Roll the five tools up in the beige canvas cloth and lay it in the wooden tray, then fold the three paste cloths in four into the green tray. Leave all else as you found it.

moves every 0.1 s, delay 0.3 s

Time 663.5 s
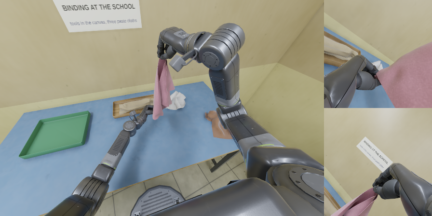C546 R497542354468576556448436557000t515543624i521551626m503552626r487547621l473549610e569588317 L493630367596513525525500403000t514460626i521448626m503449626r488453621l472451609e430623257

R501526501491499503500 L458475482501502516500
R501526500491499503500 L461470481501502517500
R501527500491499503500 L465466481502502517500
R501527499491499503500 L468462482502501518500
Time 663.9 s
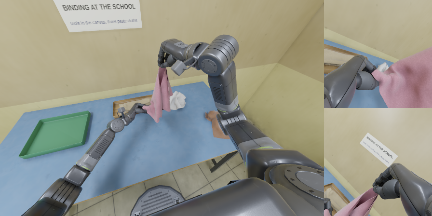C546 R498552355464581546450441564000t515543624i521551626m503552626r487547621l473549610e571595313 L477623361592532523523505403000t514461626i521448626m503449626r488453621l472451609e409617253

R501527500491499503500 L471459482503501518500
R500526500492500503500 L473458483503501518500
R500526500492500503500e500517485 L474458483503501519500
R498525499492500503500 L474459483503500519500
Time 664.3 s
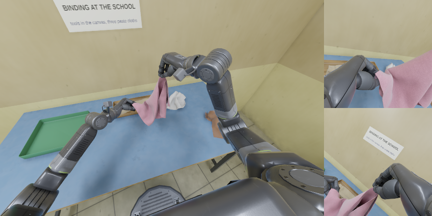C546 R498564355460584535451448570000t515543624i521551626m503552626r487547622l473549610e573602307 L463610354582553523519513403000t514460626i521448626m503449626r488453621l472451609e396611250

R496524499492499503500 L475458483503500519500
R494524498492499503500 L479454484504500518500
R492524497492500504500 L485451486505499518500
R491523497492500504500 L491449488506498518500
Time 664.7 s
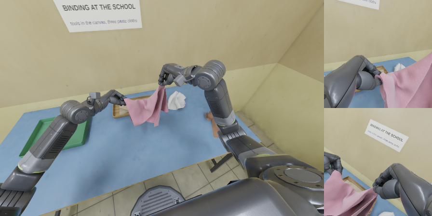C546 R497574355456586526453454575000t515543624i521551626m503552626r487547622l473549610e573608302 L452596348565571526515522404000t514460626i521448626m503449626r488453621l472451609e386600250

R491523497492500504500 L495448488506497518500
R491524497492500504500 L496447488506497518500
R491525497492500504500 L496448488506497518500
R491522497493499503500 L496454490506497517500
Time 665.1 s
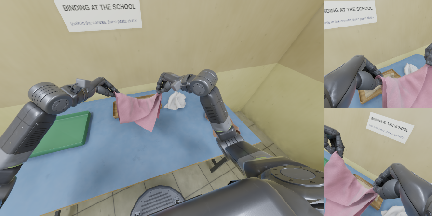C546 R493584354451586516455460580000t515543624i521551626m503552626r487547622l473549610e572614297 L446577343546582534511532406000t514460626i521448626m503450626r488453621l472451609e381588256

R492517498494499503500 L497462492505498514500
R494513498495500502500 L499472494504499510500
R496508497 L500481495502499507500
R498504497499500500500 L500490497
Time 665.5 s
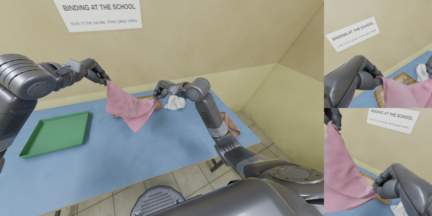C546 R490593353447585507456466583000t515543624i521551626m503552626r487547621l473549610e570618292 L443559340525587542506542409000t514460626i521448626m503450626r488453621l472451609e380575263

L500495498
hold
L501498498501500500500
hold
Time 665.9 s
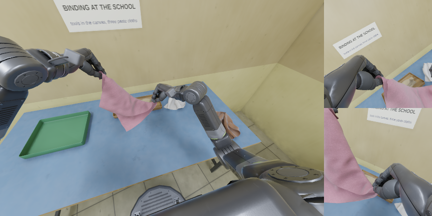C546 R488596352446584505457468584000t515543624i521551626m503552626r487547621l473549610e569619291 L443555339519588544505544410000t514460626i521448626m503450626r488453621l472451609e380571265

L500499499
L500499499
hold
hold
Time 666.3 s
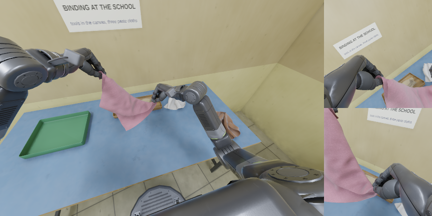C546 R488596352447584505456468584000t515543624i521551626m503552626r487547621l473549610e569619291 L443555339519588544504544410000t514460626i521448626m503450626r488453621l472451609e380571265

R501499498 L502499498
hold
hold
hold
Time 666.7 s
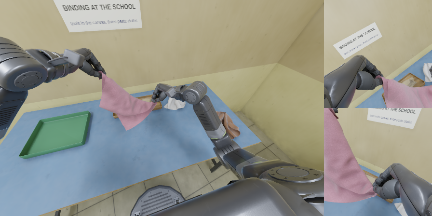C546 R488596352447584505456468584000t515543624i521551626m503552626r487547621l473549610e569619291 L443555339519588544505544410000t514460626i521448626m503450626r488453621l472451609e380571265

hold
hold
Rt502513495
Rt501504498i500500499m501502499r499508502l497507501
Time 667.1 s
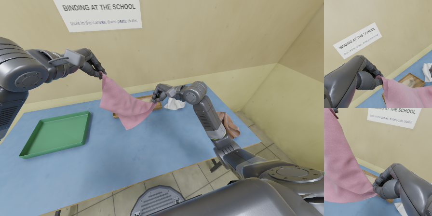C546 R488596352447584505456468584000t515543624i521551626m503552626r487547621l473549610e569619291 L443555339519588544505544410000t514460626i521448626m503450626r488453621l472451609e380572265

Rt500484501i501518502m500519501r499521502l496518502
Rt500470502i500529501m501531501r498534500l499532501
Rt500467501i500528500m500525500r500527500
Ri499519499m501514499r502514499l502517498
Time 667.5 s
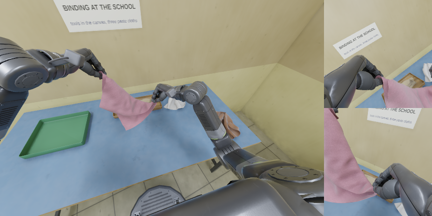C546 R488596352447584505456468584000t515543623i521552626m504553626r487551623l471553610e569619291 L443555339519588544505544410000t514460626i521448626m503450626r488453621l472451609e380572265

Ri500509499m500506499r502508499l502508498
Rl501505498
Ri500501499l501504499
hold
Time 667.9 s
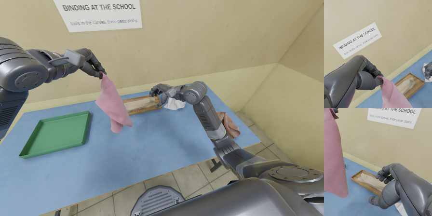C546 R488596352447584505456468584057t515510624i521583626m504582626r488581623l471583610e569619291 L443555339519588544505544410000t514460626i521448626m503450626r488453621l472451609e380572265

hold
hold
hold
hold
